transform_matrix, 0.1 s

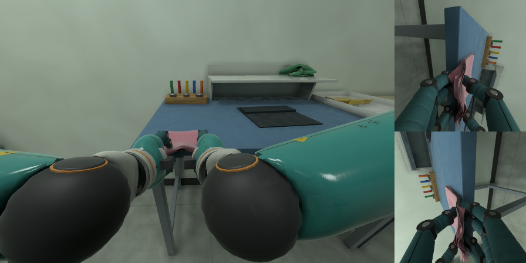R 476 -8 863, 89 14 -43, -43 -1 -90, 0, tips 0 -10 147, 12 8 148, -12 7 148. L 473 74 863, 90 -8 -43, 43 1 90, 0, tips 0 9 147, 12 -7 148, -12 -8 148. Base. Head 0 28. Camera 199 0 1063, 88 0 -48, 0 -100 0
right matrix: 0.128 -0.430 0.894 0.476 -0.991 -0.013 0.135 -0.008 -0.046 -0.903 -0.427 0.863; gripper: 0.000; thumb: 0.000 -0.010 0.147; index: 0.012 0.008 0.148; middle: -0.012 0.007 0.148
left matrix: 0.065 0.429 0.901 0.473 0.997 0.015 -0.079 0.074 -0.047 0.903 -0.427 0.863; gripper: 0.000; thumb: 0.000 0.009 0.147; index: 0.012 -0.007 0.148; middle: -0.012 -0.008 0.148
base: 0.000 0.000 0.000
head: 0.000 0.497

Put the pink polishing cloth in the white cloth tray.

right matrix: 0.126 -0.450 0.884 0.483 -0.991 -0.013 0.135 -0.008 -0.049 -0.893 -0.448 0.881; thumb: 0.000 0.006 0.139; index: 0.012 -0.006 0.142; middle: -0.012 -0.008 0.141
left matrix: 0.063 0.449 0.891 0.480 0.997 0.015 -0.079 0.074 -0.049 0.893 -0.447 0.882; thumb: 0.000 -0.009 0.139; index: 0.012 0.007 0.142; middle: -0.012 0.006 0.142
